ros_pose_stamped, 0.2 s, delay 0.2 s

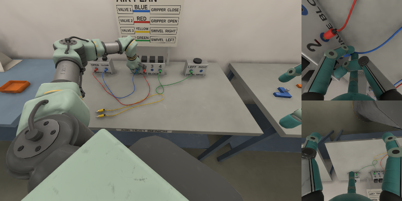R 363 -121 385, 0 0 -100, 0 100 0, 142, tips 0 -82 147, 71 41 147, -71 41 147. L 573 546 60, 28 18 -94, -78 -53 -33, 16, tips 0 -28 100, 9 4 144, -8 4 143. Base. Head 36 49. Camera 86 47 541, 52 39 -76, 59 -80 0
right_pose: {position: {x: 0.3626, y: -0.1212, z: 0.3851}, orientation: {x: -0.001, y: -1.000, z: 0.000, w: 0.001}}
right_gripper: {position: 0.1421}
right_thumb: {thumb_x: 0.0000, thumb_y: -0.0818, thumb_z: 0.1467}
right_index: {index_x: 0.0707, index_y: 0.0408, index_z: 0.1467}
right_middle: {middle_x: -0.0707, middle_y: 0.0408, middle_z: 0.1467}
left_pose: {position: {x: 0.5728, y: 0.5464, z: 0.0596}, orientation: {x: -0.871, y: 0.462, z: -0.081, w: 0.148}}
left_gripper: {position: 0.0157}
left_thumb: {thumb_x: 0.0000, thumb_y: -0.0283, thumb_z: 0.1003}
left_index: {index_x: 0.0092, index_y: 0.0040, index_z: 0.1439}
left_middle: {middle_x: -0.0083, middle_y: 0.0040, middle_z: 0.1435}
base: {forward: 0.0000, left: 0.0000, turn_left: 0.000}
head: {pan: 0.637, tilt: 0.860}

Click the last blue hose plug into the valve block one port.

right_pose: {position: {x: 0.3630, y: -0.1213, z: 0.3849}, orientation: {x: -0.001, y: -1.000, z: 0.000, w: 0.001}}
right_index: {index_x: 0.0707, index_y: 0.0407, index_z: 0.1468}
right_middle: {middle_x: -0.0707, middle_y: 0.0407, middle_z: 0.1468}
left_pose: {position: {x: 0.5892, y: 0.5575, z: 0.0601}, orientation: {x: -0.870, y: 0.462, z: -0.082, w: 0.151}}
left_gripper: {position: 0.0043}
left_thumb: {thumb_x: 0.0000, thumb_y: -0.0283, thumb_z: 0.1023}
left_index: {index_x: -0.0058, index_y: 0.0022, index_z: 0.1373}
left_middle: {middle_x: 0.0106, middle_y: 0.0007, middle_z: 0.1357}
base: {forward: -0.0001, left: 0.0000, turn_left: 0.000}
